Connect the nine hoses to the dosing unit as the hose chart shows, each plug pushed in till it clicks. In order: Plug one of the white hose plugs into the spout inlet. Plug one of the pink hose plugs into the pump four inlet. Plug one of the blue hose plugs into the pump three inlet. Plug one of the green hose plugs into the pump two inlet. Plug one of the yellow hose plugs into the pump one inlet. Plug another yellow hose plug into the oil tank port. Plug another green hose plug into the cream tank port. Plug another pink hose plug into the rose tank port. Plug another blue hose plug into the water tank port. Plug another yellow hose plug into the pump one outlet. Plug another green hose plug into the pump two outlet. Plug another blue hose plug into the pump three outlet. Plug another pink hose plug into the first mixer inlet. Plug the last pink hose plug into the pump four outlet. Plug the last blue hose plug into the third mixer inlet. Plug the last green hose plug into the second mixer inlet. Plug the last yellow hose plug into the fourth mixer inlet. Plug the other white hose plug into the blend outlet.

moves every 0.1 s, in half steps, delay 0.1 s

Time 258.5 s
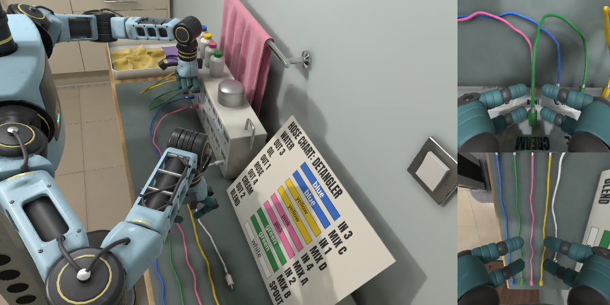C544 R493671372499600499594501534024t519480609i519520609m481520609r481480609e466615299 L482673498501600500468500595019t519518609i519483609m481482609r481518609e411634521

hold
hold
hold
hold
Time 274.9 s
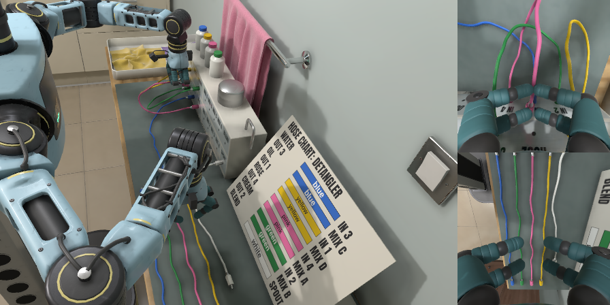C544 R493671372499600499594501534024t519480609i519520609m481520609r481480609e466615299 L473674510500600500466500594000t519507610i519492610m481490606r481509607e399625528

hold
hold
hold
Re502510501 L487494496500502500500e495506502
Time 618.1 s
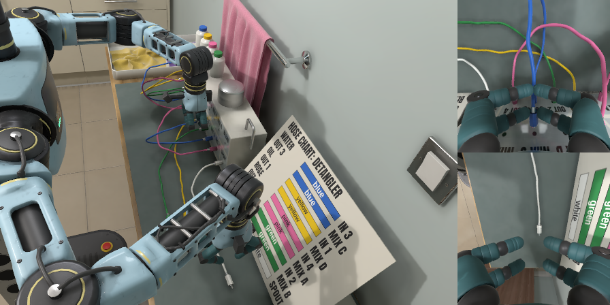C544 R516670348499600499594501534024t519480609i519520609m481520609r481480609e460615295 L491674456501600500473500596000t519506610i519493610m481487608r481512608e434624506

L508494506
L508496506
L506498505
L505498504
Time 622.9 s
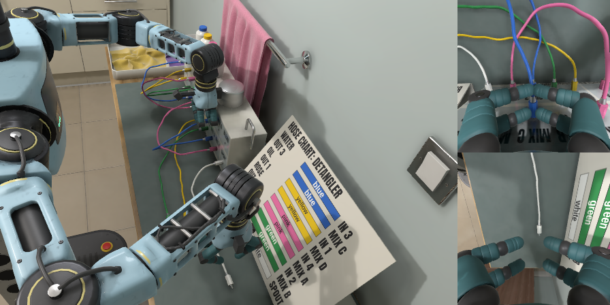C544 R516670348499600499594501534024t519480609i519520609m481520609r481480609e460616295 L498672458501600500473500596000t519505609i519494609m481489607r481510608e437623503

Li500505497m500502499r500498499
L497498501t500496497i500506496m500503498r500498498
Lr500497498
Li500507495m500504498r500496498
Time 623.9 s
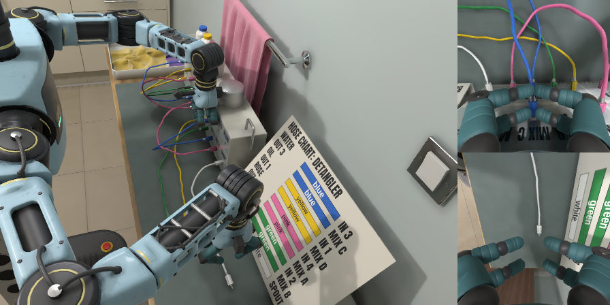C544 R516670348499600499594501534024t519480609i519520609m481520609r481480609e460615295 L498672458501600500473500596000t519509608i519492608m481488608r481511608e437623503

L488500497t500505500
L485502495
L482504496m500499500
L486504498
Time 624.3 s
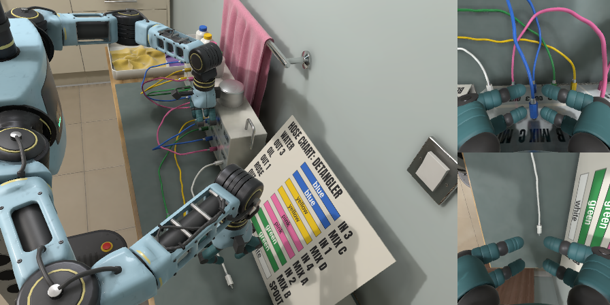C544 R516670348499600499594501534024t519480609i519520609m481520609r481480609e460615295 L497672458501600500473500596019t519518609i519482609m481483609r481517609e436623504

hold
hold
hold
L498506499502498492500
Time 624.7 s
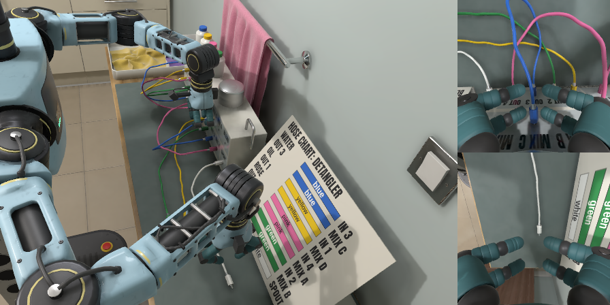C544 R516670348499600499594501534024t519480609i519520609m481520609r481480609e460615295 L495672457501600500473500596020t519518609i519482609m481482609r481517609e436624504

L500512500505496485500
L500518500506492478500
L501518503506492478500
L499512502
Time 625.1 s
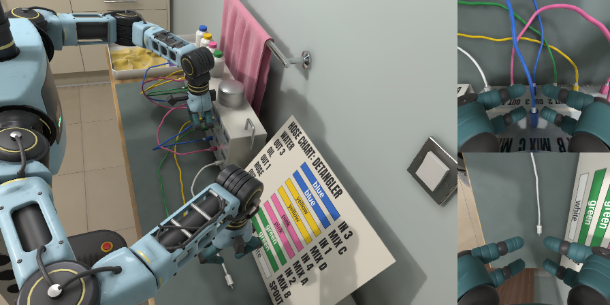C544 R516670348499600499594501534024t519480609i519520609m481520609r481480609e460615295 L496675457509600503470500595020t519518609i519482609m481482609r481517609e434625506

L499506502
hold
hold
hold
Lt500495500i500505500m500505500r500495500
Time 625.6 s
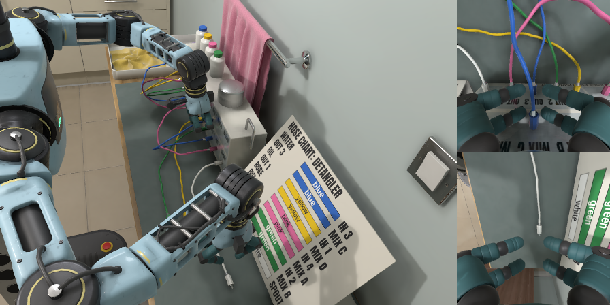C544 R516670348499600499594501534024t519480609i519520609m481520609r481480609e460616295 L496676457514599504468500595020t519518609i519482609m481482609r481517609e433626507

hold
Lt500495500i500505500m500505500
Lt500495500i500505500m500505500r500495500
Lt500495500i500505500m500500499r500500501
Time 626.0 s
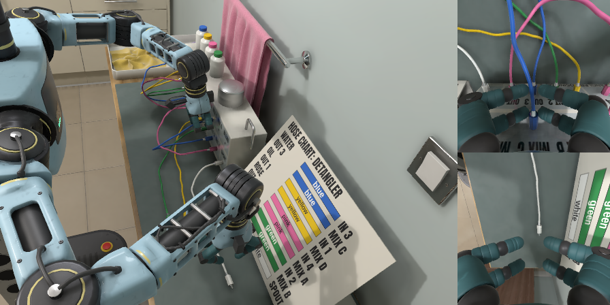C544 R516670348499600499594501534024t519480609i519520609m481520609r481480609e460616295 L496676457514599504468500595010t519513609i519487609m481486609r481513609e433626507

Lt500495500i500505500m500499500r500501500
Lt500495500i500505500
Lt500495500i500505500
Lt500499499i500502499m500502499r500498499
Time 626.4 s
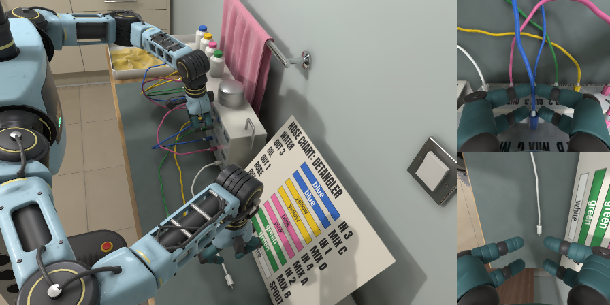C544 R516670348499600499594501534024t519480609i519520609m481520609r481480609e460616295 L496676457514599504468500595002t519508610i519490610m481486609r481514609e433626507

Lt500497497i500505496m500505498r500495498
Lt500495496i500508494m500508496r500492496
Lt500495496i500508494m500508496r500492496
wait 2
L496496500498500504500
L496494500497500510500
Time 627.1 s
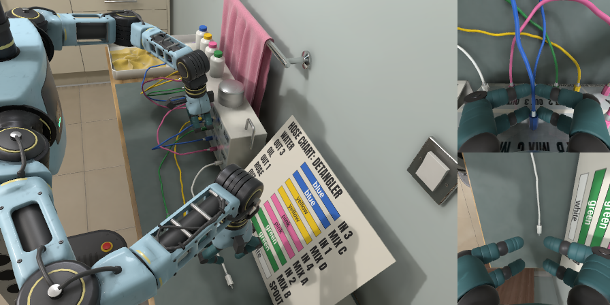C544 R516670348499600499594501534024t519480609i519520609m481520609r481480609e460615295 L496676457514599504468500595002t519508610i519490610m481488609r481512609e433626507

L496492500496500513500
L496490500495500515500
hold
L497494501497500505500
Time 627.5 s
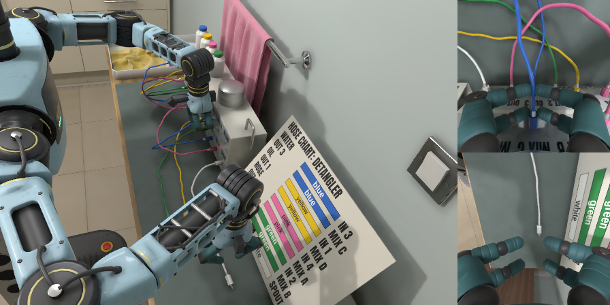C544 R516670348499600499594501534024t519480609i519520609m481520609r481480609e460615295 L496675457507600502468500595002t519508610i519490610m481488609r481512609e434625505

hold
hold
hold
L497500501t500492495i500511492m500510493r500490493
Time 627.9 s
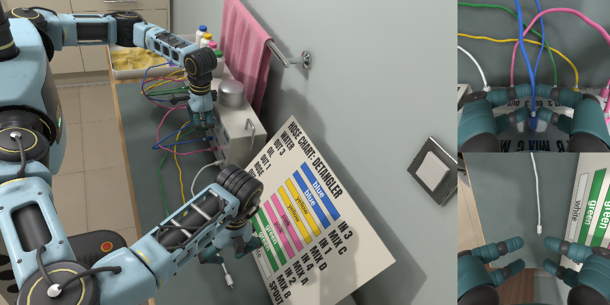C544 R516670348499600499594501534024t519480609i519520609m481520609r481480609e460615295 L496675457504600501468500595002t519508610i519490610m481488609r481512609e435625505

Lt500491493i500514489m500513490r500487490
L499500502
L502500501t500490492
hold
L504498502
L505498503
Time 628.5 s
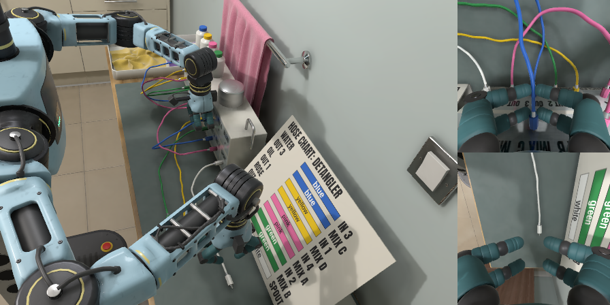C544 R516670348499600499594501534024t519480609i519520609m481520609r481480609e460616295 L496675457504600501468500595001t519508609i519490609m481489609r481511609e435625505

L507498503
L508500506
L508500506
L510500507
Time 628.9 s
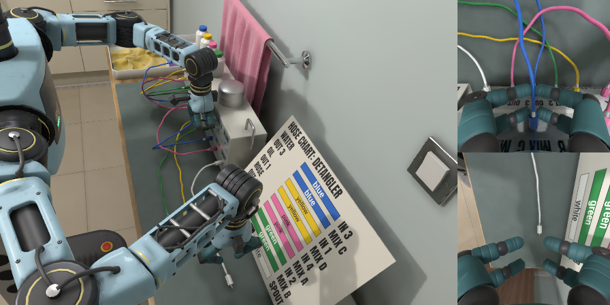C544 R516670348499600499594501534024t519480609i519520609m481520609r481480609e460616295 L496675457504600501469500595001t519508609i519490609m481489609r481511609e435625504

L511498505
L511496505
hold
L508494506i500515489
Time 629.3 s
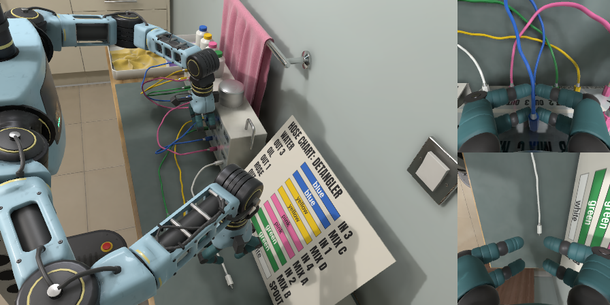C544 R516670348499600499594501534024t519480609i519520609m481520609r481480609e460616295 L497676457504600501469500595001t519508609i519490609m481491608r481509608e436625504

L510492507
hold
L510492507m500509492
hold
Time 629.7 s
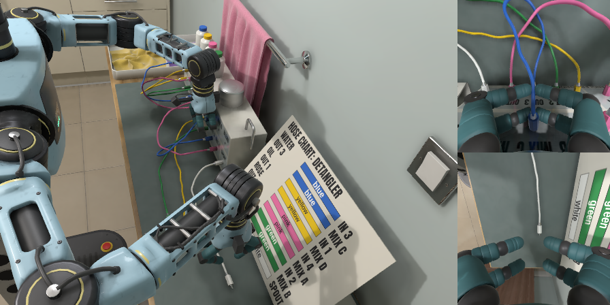C544 R516670348499600499594501534024t519480609i519520609m481520609r481480609e460616295 L498676458504600501469500595001t519508609i519490610m481492608r481508608e436625503

Lr500491492
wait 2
L503490504t500492494i500513490m500507494r500493494
L499490502t500499497i500505495m500500498r500500498
L497490501t500507499i500496499m500493501r500508501
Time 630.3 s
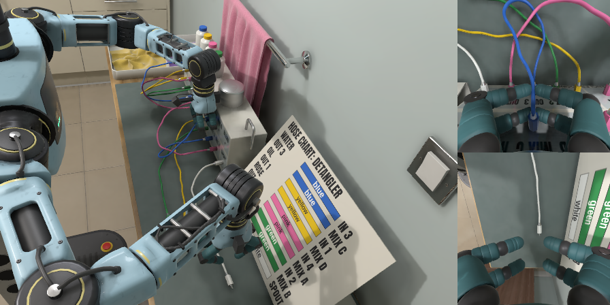C544 R516670348499600499594501534024t519480609i519520609m481520609r481480609e460616295 L498676458504600501469500595002t519508609i519490610m481492607r481507608e436625503

L496490500t500510500i500492500m500490502r500510502
L494492499i500490501m500490501r500510501
L487496498i500494500
L487498498i500497500m500498500r500502500
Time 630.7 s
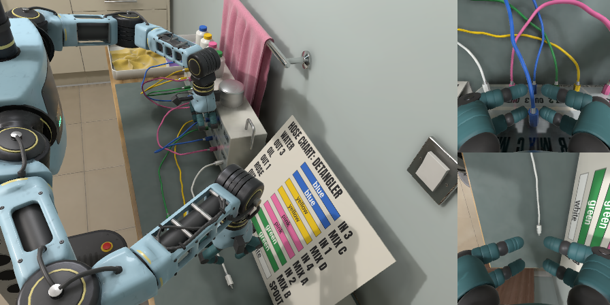C544 R516670348499600499594501534024t519480609i519520609m481520609r481480609e460615295 L498675458504600501468500595018t519517609i519483609m481483609r481517609e436625504

L487500498
L492500498
hold
hold
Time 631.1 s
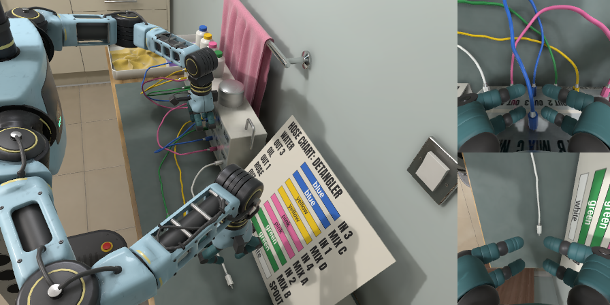C544 R516670348499600499594501534024t519480609i519520609m481520609r481480609e460615295 L496675457504600501468500595020t519518609i519482609m481482609r481518609e435625505

hold
L496494500499500502500
L496492500498500504500
L496490500497500505500
L496490498499500506500
L496492498
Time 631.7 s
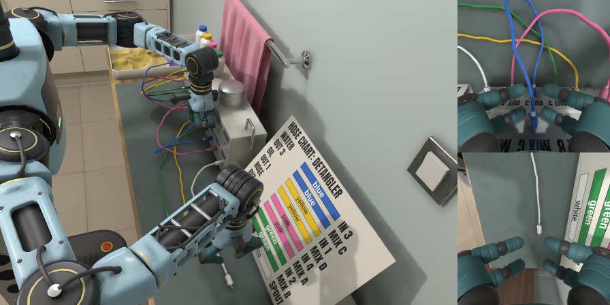C544 R516670348499600499594501534024t519480609i519520609m481520609r481480609e460615295 L496674457502600500468500595020t519518609i519482609m481482609r481518609e435625504

hold
hold
hold
Lt500495500i500505500m500505500r500495500
hold
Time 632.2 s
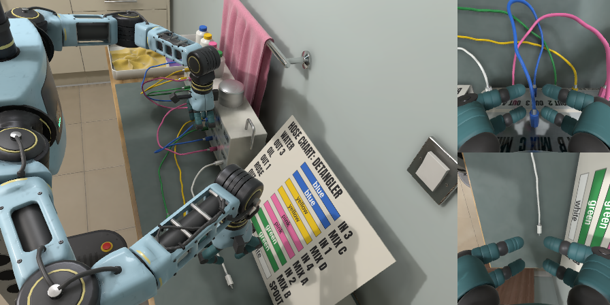C544 R516670348499600499594501534024t519480609i519520609m481520609r481480609e460615295 L496673457500600500468500595020t519518609i519482609m481482609r481518609e436625503

Lt500495500i500505500m500505500r500495500
Lt500495500i500505500m500505500r500495500
Lt500495500i500505500m500501500r500500499
Lt500495500i500505500r500500499
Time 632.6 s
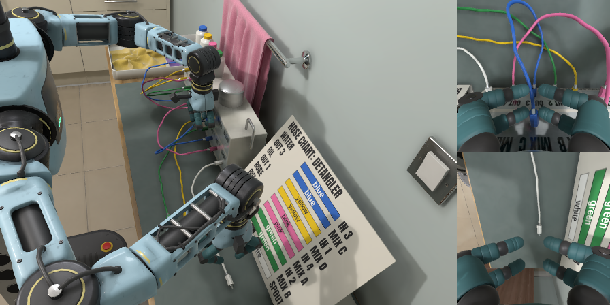C544 R516670348499600499594501534024t519480609i519520609m481520609r481480609e460615295 L496673457500600500468500595009t519512609i519487609m481486610r481514610e436625503

Lt500495500i500505500m500500499
Lt500495500i500505500m500500499
Lt500495500i500505500
Lt500495500i500505500
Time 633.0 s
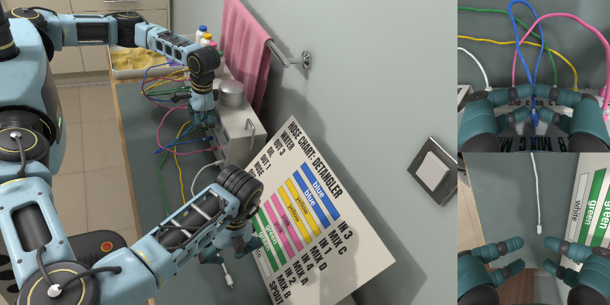C544 R516670348499600499594501534024t519480609i519520609m481520609r481480609e460616295 L496673456500600500468500595000t519506609i519492609m481486610r481514610e436625503

Lt500495499i500506499
Li500507499
Lt500497497i500504497m500502499r500498499
Lt500495495i500507494m500505497r500495497
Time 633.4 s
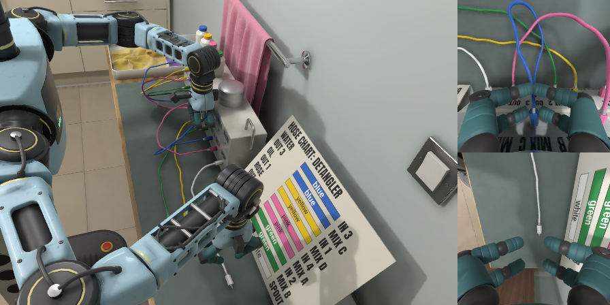C544 R516670348499600499594501534024t519480609i519520609m481520609r481480609e460615295 L496673457500600500468500595000t519504611i519493612m481486609r481514610e436625503

Lt500494494i500509492m500507496r500492495
Lt500494495i500509492m500507496
Lt500494495
L496498503t500492493i500512490m500509494r500490493
L496500503t500490491i500515487m500512491r500487490
L498500504
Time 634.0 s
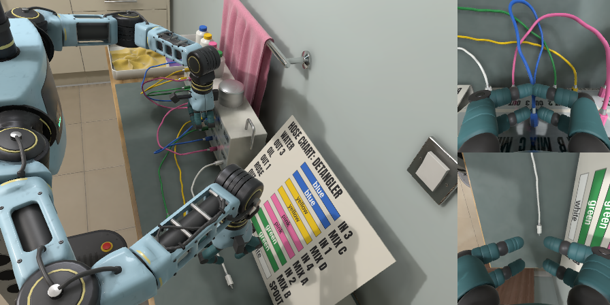C544 R516670348499600499594501534024t519480609i519520609m481520609r481480609e460615295 L496673457500600500468500595000t519504610i519493610m481488608r481512609e436625503

L500500504t500490492
L502498505
L504498506
hold
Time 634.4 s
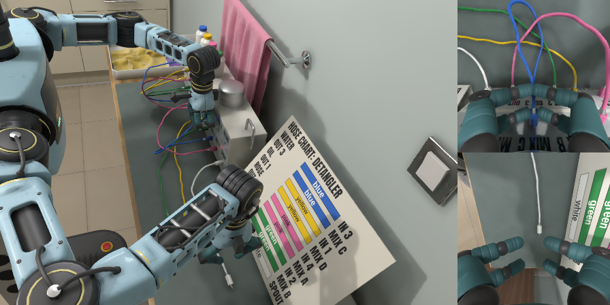C544 R516670348499600499594501534024t519480609i519520609m481520609r481480609e460615295 L496673457500600500469500595000t519504610i519493610m481489608r481512608e436625504

L506500505
L508500506
L508500506
L510500507
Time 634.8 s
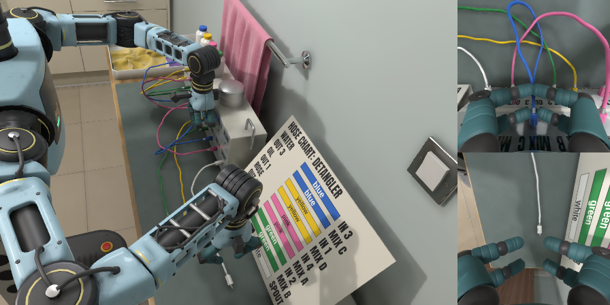C544 R516670348499600499594501534024t519480609i519520609m481520609r481480609e460616295 L496673457501600500469500595000t519504610i519493610m481489608r481512608e436625503

L510500507r500488491
L508498506
L508498506
hold
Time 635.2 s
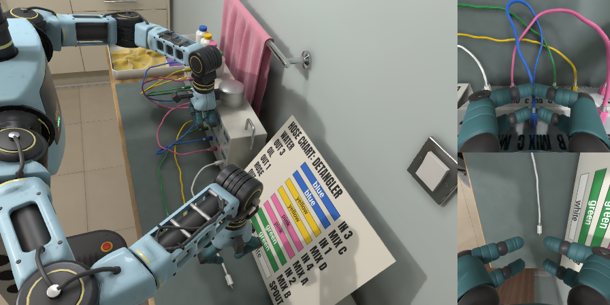C544 R516670348499600499594501534024t519480609i519520609m481520609r481480609e460616295 L497673457501600500469500595000t519504610i519493610m481489608r481512608e436625503

hold
hold
L502500505
L498500504
L493500501
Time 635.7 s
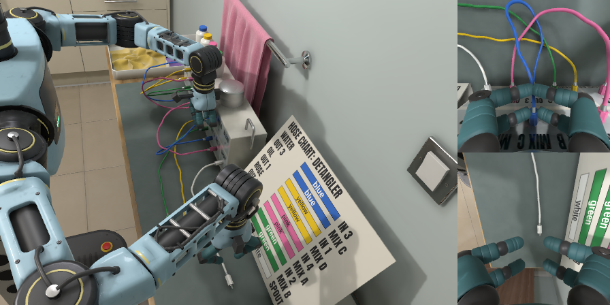C544 R516670348499600499594501534024t519480609i519520609m481520609r481480609e460616295 L497673457501600501469500595000t519504610i519493610m481489608r481512608e436625503

L491500500
L491498500
L491498500
hold
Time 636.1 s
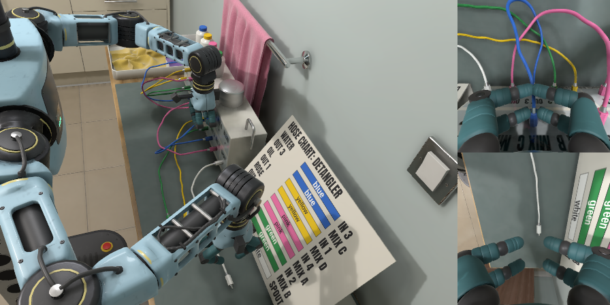C544 R517670348499600499594501534024t519480609i519520609m481520609r481480609e460616295 L497673457501600500469500595000t519504610i519493610m481489608r481512608e436625503

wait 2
Lt500492493i500513489m500510493r500489492
L495498502t500502497i500503494m500503497r500496496
Lt500509498i500491498m500495500r500505500
Lt500512499i500487499m500492501r500508501
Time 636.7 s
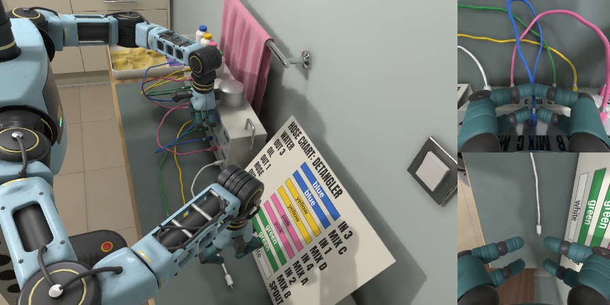C544 R516670348499600499594501534024t519480609i519520609m481520609r481480609e460615294 L496673457500600500468500595000t519504609i519494610m481488608r481512608e436625504

Lt500510501m500492501r500508501
Lt500509501
Lt500505501m500498501r500502501
hold
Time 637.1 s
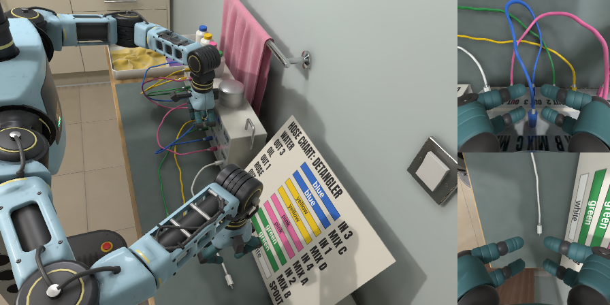C544 R516670348499600499594501534024t519480609i519520609m481520609r481480609e460615295 L496673458500600500468500595019t519517609i519482609m481480609r481519609e436625504

hold
hold
L497488501498500499500
L496476500
L493468501e500482504
